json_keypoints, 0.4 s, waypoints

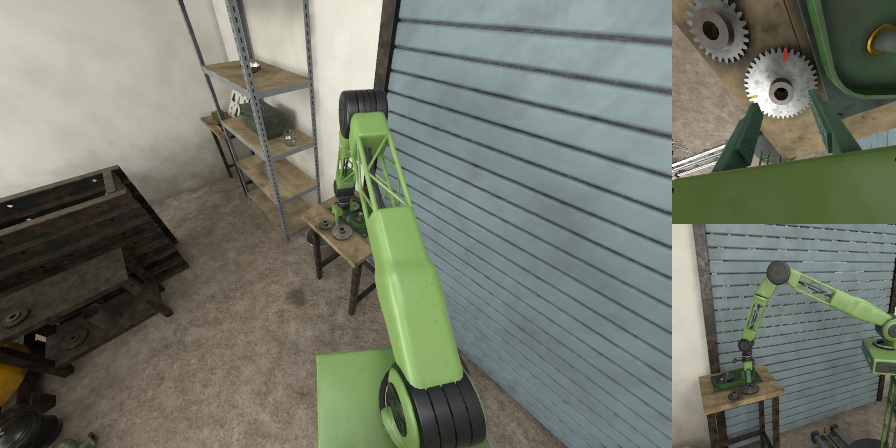R 890 74 79, 1 0 -100, 41 -91 0, 60. Base. Head -5 46. Camera 20 187 977, 69 -6 -72, -9 -100 0
{"arm": {"points": [888.9, 73.8, 199.1, 873.3, 110.1, 79.0, 906.0, 37.0, 79.3]}, "base": [0.0, 0.0, 0.000], "head": [-0.087, 0.803]}

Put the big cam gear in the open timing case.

{"arm": {"points": [882.5, 77.4, 179.7, 865.7, 113.1, 59.5, 900.9, 41.2, 59.8]}, "base": [-0.1, 0.2, 0.000], "head": [-0.086, 0.803]}
